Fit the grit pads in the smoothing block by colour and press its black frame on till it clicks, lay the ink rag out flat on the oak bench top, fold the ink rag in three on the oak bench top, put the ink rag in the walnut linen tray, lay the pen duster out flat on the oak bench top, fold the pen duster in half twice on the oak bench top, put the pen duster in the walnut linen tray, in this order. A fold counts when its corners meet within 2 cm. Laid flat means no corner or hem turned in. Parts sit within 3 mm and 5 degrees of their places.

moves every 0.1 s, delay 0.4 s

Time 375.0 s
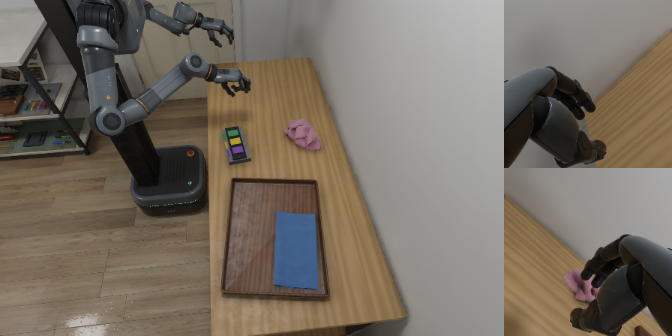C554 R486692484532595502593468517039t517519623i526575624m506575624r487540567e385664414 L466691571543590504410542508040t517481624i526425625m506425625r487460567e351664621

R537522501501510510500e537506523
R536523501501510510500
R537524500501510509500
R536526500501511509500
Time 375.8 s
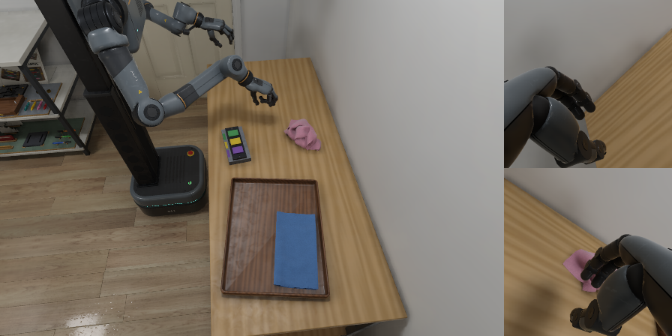C554 R513708485507600500599493492039t517519623i526575624m506575624r487540567e413670432 L466691571543590504410542508040t517481624i526425625m506425625r487460567e351663621

R520519499500504503500
R514514499
R510509500
R505506500
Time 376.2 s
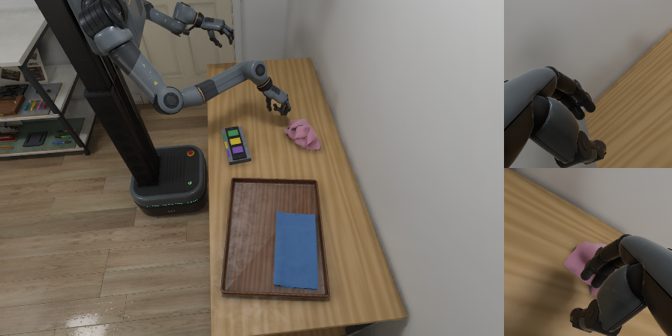C554 R526720486492600501597508477039t517519623i526575624m506575624r487540567e427668445 L466691571543590504410542508040t517481624i526425625m506425625r487460567e351663621

R502503500
hold
hold
hold
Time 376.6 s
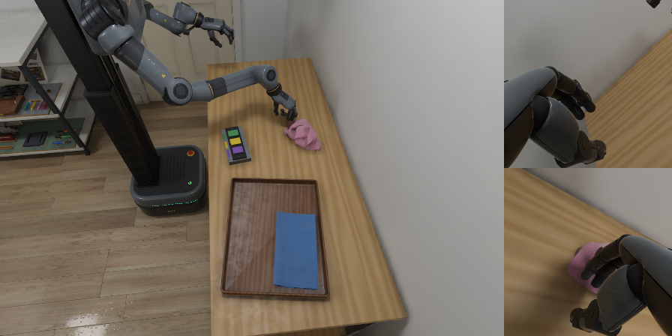C554 R533726486489599502596511473039t517519623i526575624m506575624r487540567e433666452 L466691571543590504410542508040t517481624i526425625m506425625r487460567e351663621

hold
hold
R499500499
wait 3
R501500500
